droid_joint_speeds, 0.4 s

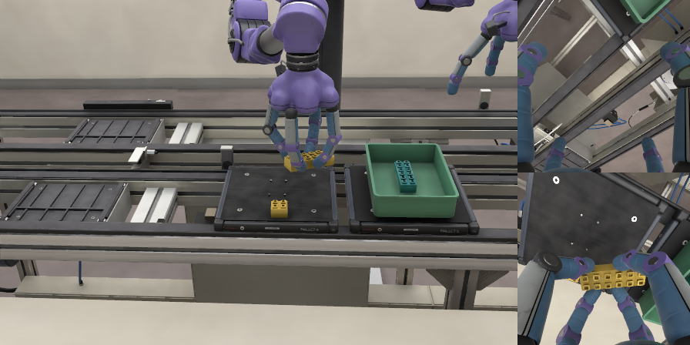R joints 45 11 70 69 -149 12, 704 -360 124, 4 0 -100, 71 71 3, 41, tips 0 -32 178, 33 -2 180, 0 29 182, -26 7 180. L joints 60 -16 55 58 -156 145, 732 87 210, 0 0 -100, -37 -93 0, 195, tips 0 110 179, 110 0 179, 0 -110 179, -110 0 179. Camera 1652 -776 652, -83 28 -48, 34 94 -3

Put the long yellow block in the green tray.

[0.16, -0.21, -0.21, -0.40, 0.25, 0.08, 0.85, 0.000, -0.030, 0.015, 0.029, 0.001, 0.005, -0.010, 0.010, 0.002, -0.027, -0.004, 0.010, 0.00, 0.00, 0.00, 0.00, 0.00, 0.00, 0.00, 0.000, 0.000, 0.000, 0.000, 0.000, 0.000, 0.000, 0.000, 0.000, 0.000, 0.000, 0.000]
